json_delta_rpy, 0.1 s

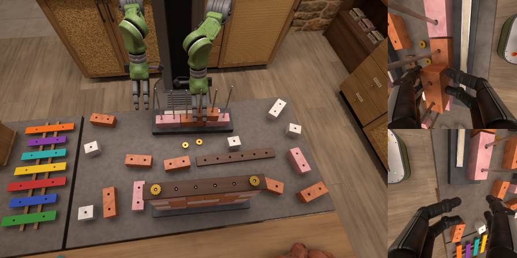R 471 -152 112, 32 -4 -95, 95 5 32, 49, tips 19 9 136, 18 73 147, -18 74 146, -18 9 133. L 525 72 91, 31 4 -95, -95 4 -31, 45, tips 18 -6 138, 18 -67 149, -18 -66 150, -18 -7 135. Base. Camera 995 10 782, -48 5 -88, 5 100 2

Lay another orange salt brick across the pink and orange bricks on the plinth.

{"right": {"grip": 0.38}, "left": {"grip": 0.46, "index": {"index_x": 0.0, "index_y": -1.5, "index_z": 0.0}}}
